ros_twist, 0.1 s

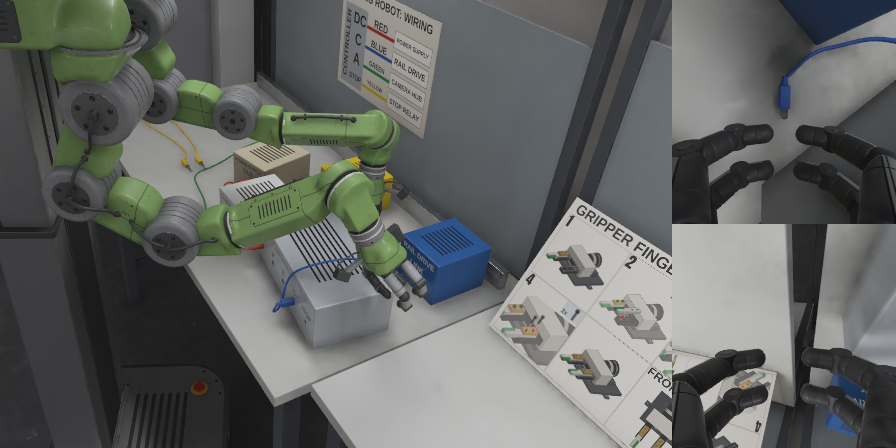R 572 -281 957, 49 -8 -87, -37 88 -29, 30, tips 19 -23 131, 18 23 131, -18 23 131, -18 -23 131. L 554 53 853, -6 -14 -99, -39 -91 15, 18, tips 18 17 131, 18 -17 130, -18 -16 130, -18 17 130. Base. Camera 301 -1134 1726, 13 81 -57, 99 -11 7

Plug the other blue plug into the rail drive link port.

right_twist: {linear: {x: 0.000, y: 0.000, z: 0.000}, angular: {x: 0.00, y: 0.00, z: 0.00}}
right_gripper: {position: 0.030}
right_thumb: {thumb_x: 0.000, thumb_y: 0.000, thumb_z: 0.000}
right_index: {index_x: 0.000, index_y: 0.000, index_z: 0.000}
right_middle: {middle_x: 0.000, middle_y: 0.000, middle_z: 0.000}
right_ring: {ring_x: 0.000, ring_y: 0.000, ring_z: 0.000}
left_twist: {linear: {x: -0.001, y: -0.009, z: -0.053}, angular: {x: 0.10, y: 0.08, z: 0.00}}
left_gripper: {position: 0.018}
left_thumb: {thumb_x: 0.000, thumb_y: 0.000, thumb_z: 0.000}
left_index: {index_x: 0.000, index_y: 0.000, index_z: 0.000}
left_middle: {middle_x: 0.000, middle_y: 0.000, middle_z: 0.000}
left_ring: {ring_x: 0.000, ring_y: 0.000, ring_z: 0.000}
cmd_vel: {linear: {x: 0.000, y: 0.000}, angular: {z: 0.00}}
